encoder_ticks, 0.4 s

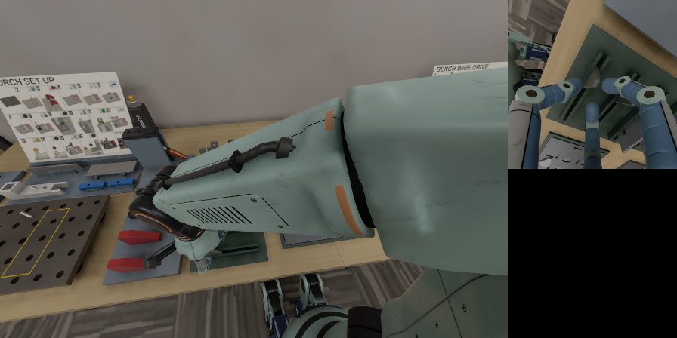R joints -57 0 121 -13 54 65, 198 298 72, 1 0 -100, 100 -1 1, 29, tips 0 -23 146, 19 11 147, -19 11 146. Torso joints 146. Base. Camera 60 199 536, 64 -9 -77, -14 -99 0
1395,2050,3420,1905,2659,2784,29,0,-23,146,19,11,147,-19,11,146,146,0,0,2048

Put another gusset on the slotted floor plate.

1400,2063,3433,1903,2632,2790,29,0,-22,146,19,11,146,-19,12,146,146,0,0,2048
